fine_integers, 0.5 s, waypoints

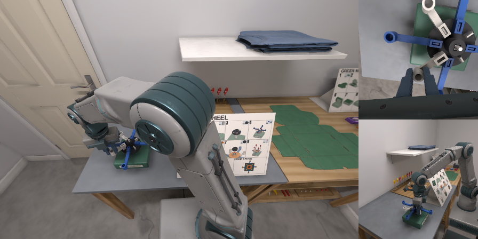R 323 420 137, 1 0 -100, 23 -97 0, 18. Base. Camera 6 146 615, 72 -4 -69, -5 -100 0
32282,41965,13685,31168,3693,76,1844,0,0,0

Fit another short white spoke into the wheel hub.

32304,42009,12399,31169,3695,83,1035,-5,7,5
